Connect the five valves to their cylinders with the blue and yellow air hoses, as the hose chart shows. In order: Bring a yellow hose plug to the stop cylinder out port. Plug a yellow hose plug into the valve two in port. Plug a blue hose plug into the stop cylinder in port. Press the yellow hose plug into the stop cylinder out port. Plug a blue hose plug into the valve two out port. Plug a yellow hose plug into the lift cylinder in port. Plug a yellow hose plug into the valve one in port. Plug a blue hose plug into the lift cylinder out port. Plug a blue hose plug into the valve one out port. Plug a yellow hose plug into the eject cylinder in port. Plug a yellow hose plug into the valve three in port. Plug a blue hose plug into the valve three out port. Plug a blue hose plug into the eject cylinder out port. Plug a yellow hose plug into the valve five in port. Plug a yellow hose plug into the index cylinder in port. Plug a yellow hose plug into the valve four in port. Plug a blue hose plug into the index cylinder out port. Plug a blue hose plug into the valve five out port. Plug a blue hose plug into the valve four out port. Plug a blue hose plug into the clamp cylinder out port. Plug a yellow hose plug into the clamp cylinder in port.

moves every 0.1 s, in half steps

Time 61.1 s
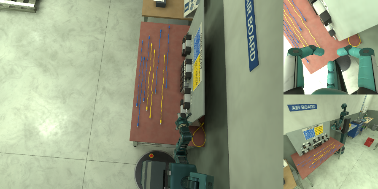C572 R593935330521592534541524412038t500473637i523513637m477513637e587946267

R505578448478494502500
R509576445476494501500
R510572446478496502500
R514570443477496504500
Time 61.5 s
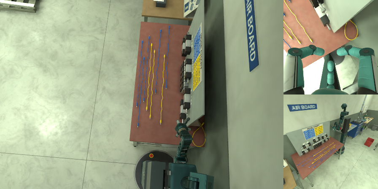C572 R595952319519596520544509411038t500473637i523513637m477513637e588952254

R515570439477498504500
R519566436477500504500
R521564435476502506500
R531560437478504506500
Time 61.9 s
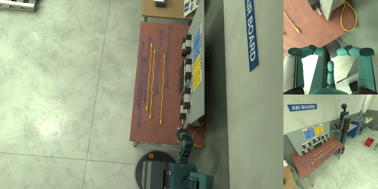C572 R599966305516599503544496410038t500473637i523513637m477513637e589955242

R544558442480508507500
R564548463484512509500
R581534485488514508500
R590516505496514505500
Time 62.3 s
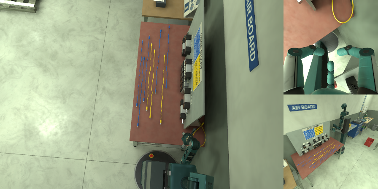C572 R609976296510599491539488409038t500473637i523513637m477513637e591956237

R593502521503512503500
R589490535508508501500
R584480544511504500500
R571472554513498501500
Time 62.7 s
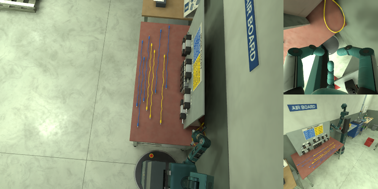C572 R630975303506600494532492406038t500473637i523513637m477513637e600953245

R559464562514492501500
R541460559514488501500
R528462550515486500500
R515470534513488501500
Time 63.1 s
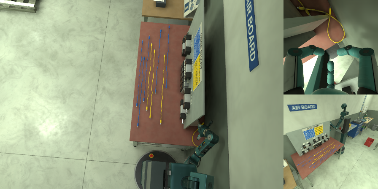C572 R639967315505600505540502408038t500473637i523513637m477513637e609948255

R506480517508490501500
R502490505
R502496501502498501500
R500500500
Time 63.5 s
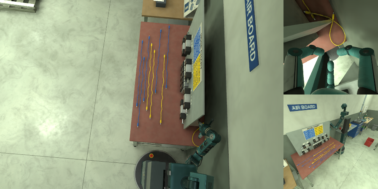C572 R640964318504600509544506410038t500473637i523513637m477513637e611947256

hold
hold
hold
R500506496
R497516490
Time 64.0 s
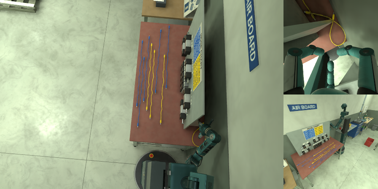C572 R640965318504600509544506410038t500473637i523513637m477513637e611947256

R496534483497500501500
R494548478496500500500
R491562475496500500500
R490568477495500502500
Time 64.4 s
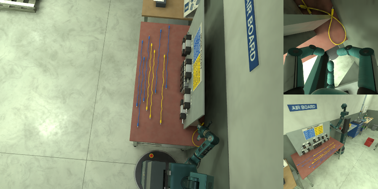C572 R639973314503600507544504410038t500473637i523513637m477513637e607951250

R490572481
R492572486497500501500
R491574490497500501500
R491574494497500503500
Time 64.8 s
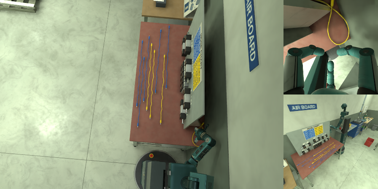C572 R637990310502600504544502410038t500473637i523513637m477513637e602953245

R493574497497500501500
R494574498497500501500
R497568497497500501500
R499558497
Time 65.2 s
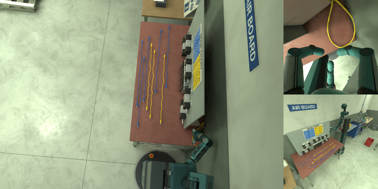C572 R636999310500600501544501410038t500473637i523513637m477513637e601954243

R500542500500500500500
R500526500
R500510500500500500500
hold
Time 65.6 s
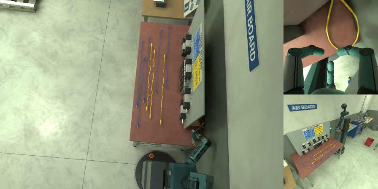C572 R636999310500600501544500410038t500473637i523513637m477513637e600954243

R500500500
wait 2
R500508500
R498518499
R499532497
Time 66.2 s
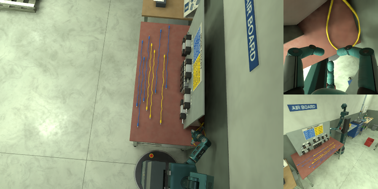C572 R635999309500600500544500410038t500473637i523513637m477513637e601954243

R500546496
R500554494
R500554494
R500548496
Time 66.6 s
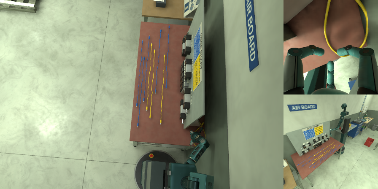C572 R635999308500600500544500410038t500473637i523513637m477513637e601954243

R501540498
R500534500
R500528500
R500520500
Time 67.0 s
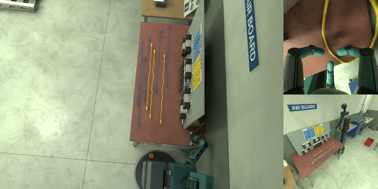C572 R635999308500600500544500410038t500473637i523513637m477513637e602953245

R500514500
R500508500
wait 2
R500500500
hold
R500502500
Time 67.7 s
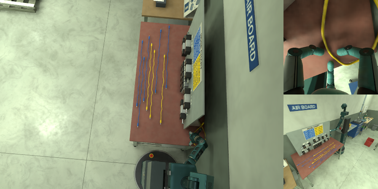C572 R636999308500600501544500410038t500473637i523513637m477513637e603953245

R500504500
hold
hold
hold
Rt500505500i495497500m505497500
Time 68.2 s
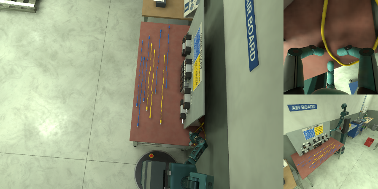C572 R636999308500600501544500410038t500473637i523513637m477513637e603953245

hold
hold
Rt500503500i495497500m505497500
Rt500503500i495497500m505497500
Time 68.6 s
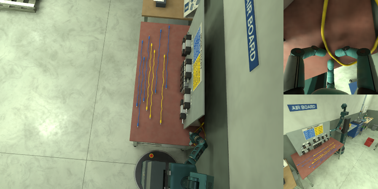C572 R636999308500600501544500410026t500478637i518511637m482510637e603953245

Rt500504500i495497500m505497500
Rt500504500i495497500m505497500
Rt500504500i495497500m505497500
Rt500504500i495497500m505497500
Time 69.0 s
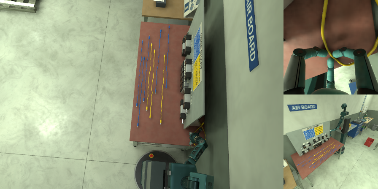C572 R636999308500600501544500410014t500482637i512507637m488507637e603953245

Rt500505499i495497499m505497499
Rt500505499i495497499m505497499
Rt500505500i495497500m505497500
Rt500505500i495497499m501499499
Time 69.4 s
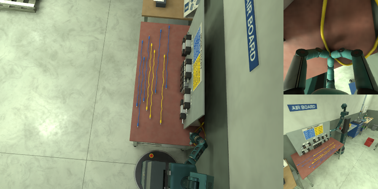C572 R636999308500600501544500410006t500487637i509505638m491505638e603953245

R500502500t500505499i499499498
Rt500503498i496498497m505497497
R500504500t500504496i493496495m508496495
Rt500505496i491495494m509495494
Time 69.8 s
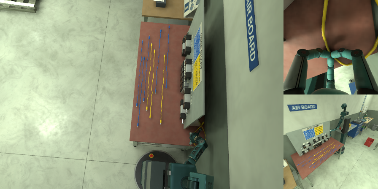C572 R635999308500600501544501410005t500488638i509505638m491505638e603953245

R500502500
hold
hold
R500498500
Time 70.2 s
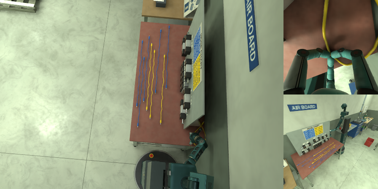C572 R635999308500600501544500410005t500488637i509505638m491505638e603953245

R500496500
R500494500
R500490500
R499488497
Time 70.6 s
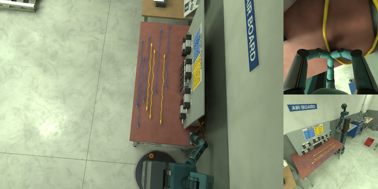C572 R635999308500600501544500410005t500489637i508505638m491505638e602953245

R497486497
R490488494
R482488491499502502500
R473490487499504502500
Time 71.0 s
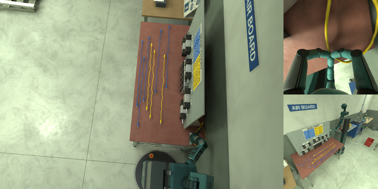C572 R634999307500600500543500410004t500489637i508505638m491505638e600954242

R465490486500504500500
R461492485500504500500
R463494485500506500500
R472498489
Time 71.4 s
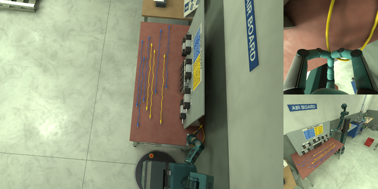C572 R626999304500600500540501408004t500489637i508505638m491505638e594956236

R481500493
R493500497
hold
hold
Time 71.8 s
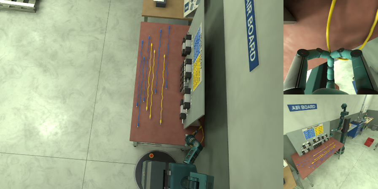C572 R624999303500600500539501408004t500489637i508505638m491505638e593956235

hold
hold
hold
hold
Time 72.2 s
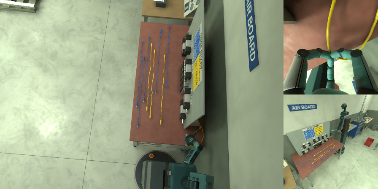C572 R624999303500600500539501408004t500489637i508505638m491505638e593956235

hold
hold
R498500499
R491498501
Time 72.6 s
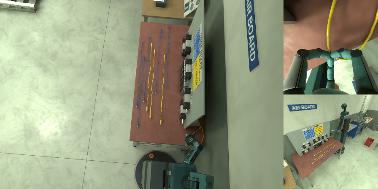C572 R624999303500600500539501408004t500489637i508505638m491505638e593956235

R483494500
R466490499
R451484498
R441480498500498500500
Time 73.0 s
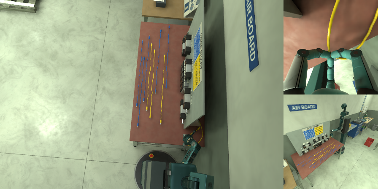C572 R617999303500600500539500408004t500489637i508505638m491505638e590957231

R434476498500496500500
R432476497500496500500
R438476499500494500500
R442474501502492501500
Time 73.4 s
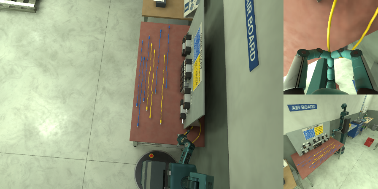C572 R603999303500600500542500409004t500489637i508505638m491505638e586957225

R445472502502490501500
R449468504502486501500
R453466505502478501500
R454464508502472501500
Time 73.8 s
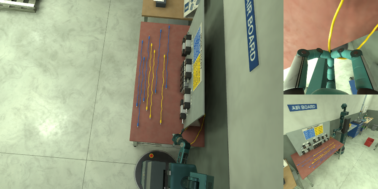C572 R592999303501600502552501415004t500489637i508505638m491505638e585957223

R454462508502468501500
R456462508503466499500
R458466509504464500500
R458474507504464501500
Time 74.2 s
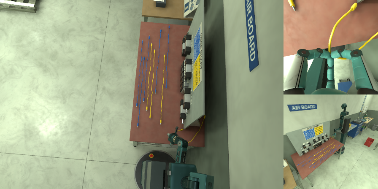C572 R584999305501600504569502428004t500489637i508505638m491505638e586957225

R460480508502464501500
R463486507501468498500
R465492506501470498500
R464494503503470499500
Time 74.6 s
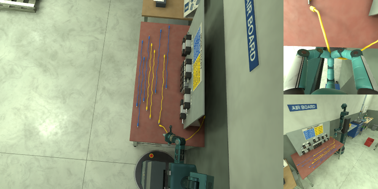C572 R575999306501600506586502449004t500489637i508505638m491505638e586957229

R464496503503472499500
R466498504503472499500
R468498505501470498500
R469496503501470498500
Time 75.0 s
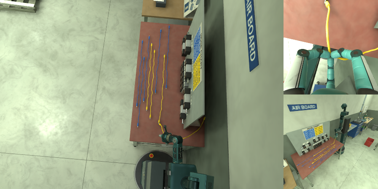C572 R568999307501600508594502466004t500489637i508505638m491505638e586957232

R471496504501470498500
R471496504503470499500
R471496504503470499500
R469498503501470498500
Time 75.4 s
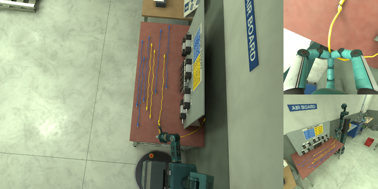C572 R561999308500600509600500491004t500489637i508505638m491505638e585956236

R470498505501470498500
R469498503501470498500
R466498504501470498500
R463502502501470498500
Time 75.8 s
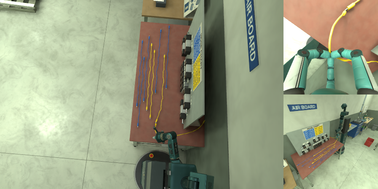C572 R554999309500600510599499513003t500490637i508505638m491505638e583956241

R462504504501472498500
R462514504501472498500
R461526506501470498500
R462538504499470497500
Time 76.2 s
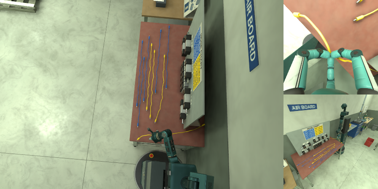C572 R546999309500599510594497534004t500489637i508505638m491505638e580954246

R462544504499472497500
R463544502501474498500
R465540501501476498500
R476530501501484498500
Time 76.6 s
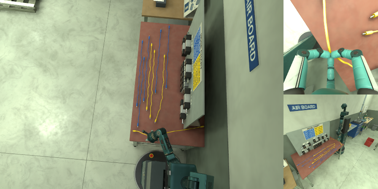C572 R538999310500599510586495551003t500489637i508505638m491505638e576952251

R486518503500490500500
R493506502
hold
R501500498500500500500
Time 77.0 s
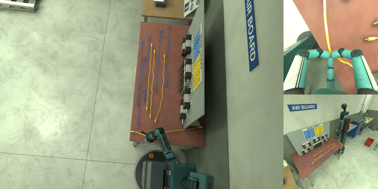C572 R536999310500599510583495555003t500489637i508505638m491505638e575952253

hold
hold
R502504501
R504510500
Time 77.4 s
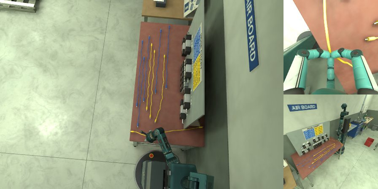C572 R536999310500600510583495555003t500489637i508505638m491505638e575952253

R509520499
R512530496
R515534495498500499500
R517536496
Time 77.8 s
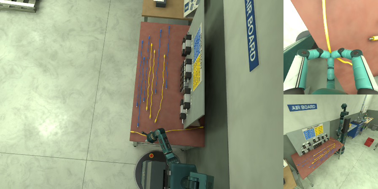C572 R539999310500600509583495555003t500489637i508505638m491505638e576952253

R515532500
R513530499498500499500
R513528501
R511526500
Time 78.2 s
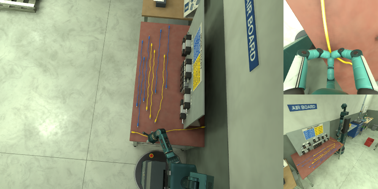C572 R541999310501600508583495555003t500490637i508505638m491505638e576951255

R509522499498500499500
R506516500
R504510501
R503506499
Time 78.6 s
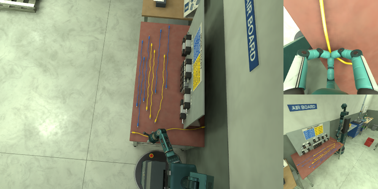C572 R543999310501600507583495555003t500490637i508505638m491505638e576951257

hold
hold
hold
Rt500502498i494497495m506496495
Rt500495499i502501497m498501497
